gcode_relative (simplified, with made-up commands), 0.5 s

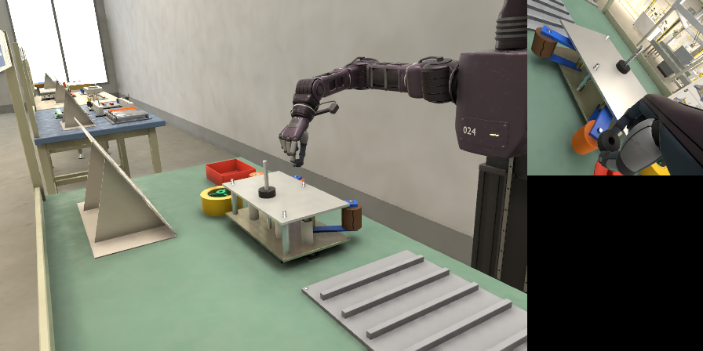R 397 -341 128, 1 0 -100, 89 46 1, 12, tips 12 23 104, 13 57 105, 6 38 53, -9 36 47, -18 35 43. Base. Camera 968 615 445, -42 -86 -30, -89 46 -7

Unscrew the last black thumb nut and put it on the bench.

G91 G1 X-35.7 Y-46.7 Z-81.6 A-0.2 B0.2 C-13.8 S0.0
